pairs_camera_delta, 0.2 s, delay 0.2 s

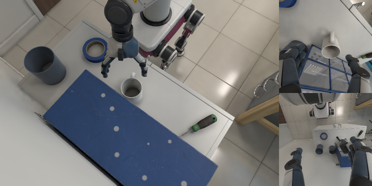R -86 -462 362, 2 32 95, 80 57 -21, 126, tips 0 -75 145, 23 74 147, 0 74 147, -23 74 147. L -50 -76 686, -2 59 81, 99 10 -5, 113, tips 0 67 145, 23 -64 147, 0 -64 147, -23 -64 147. Camera 776, -2 -32 -95

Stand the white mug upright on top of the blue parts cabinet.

R: position x=+0 y=+0 z=+0 | L: position x=+19 y=+31 z=+3 rotation rx=+0.3 ry=+4.7 rz=+13.9 grip=-12 thumb thumb_x=+0 thumb_y=-3 thumb_z=+0 index index_x=+0 index_y=+3 index_z=+0 middle middle_x=+0 middle_y=+3 middle_z=+0 ring ring_x=+0 ring_y=+2 ring_z=+1
